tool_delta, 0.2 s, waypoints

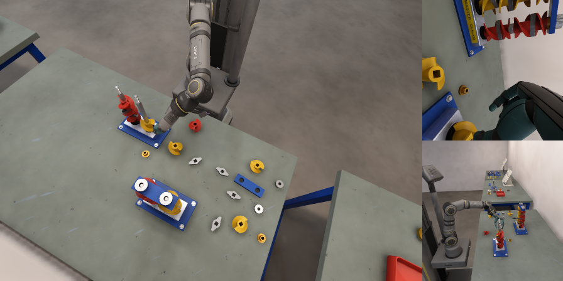R -139 611 336, -53 79 31, -50 0 -86, 24, tips 13 14 105, 13 65 106, 6 36 62. Base. Camera 1502, 7 90 42, 100 -8 0

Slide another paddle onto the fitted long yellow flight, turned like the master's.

R499500501500499500501t500500500i500500500m500500500 B500516500
